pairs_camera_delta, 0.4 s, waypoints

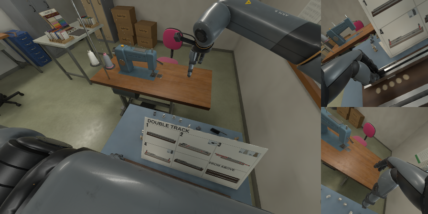R 151 -193 520, -3 61 79, 32 -74 58, 96, tips 17 -13 122, 29 106 123, 6 107 125, -13 40 67. L -217 323 602, 18 55 81, -26 82 -50, 0, tips 16 -37 123, 24 -53 125, 6 -54 124, -14 -43 56. Base. Camera 738, 0 -59 -81

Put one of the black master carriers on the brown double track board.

R: position x=+15 y=+51 z=+40 rotation rx=-10.8 ry=+3.1 rz=+23.9 thumb thumb_x=+0 thumb_y=+0 thumb_z=+0 ring ring_x=+0 ring_y=+0 ring_z=+1 | L: position x=+0 y=+0 z=+1 rotation rx=+0.0 ry=-0.1 rz=+0.1 grip=-1 thumb thumb_x=+2 thumb_y=-18 thumb_z=-6 index index_x=-1 index_y=+11 index_z=-5 middle middle_x=+0 middle_y=+8 middle_z=-4 ring ring_x=+0 ring_y=+0 ring_z=+0 | base forward=+0 left=+0 turn_left=+0.0
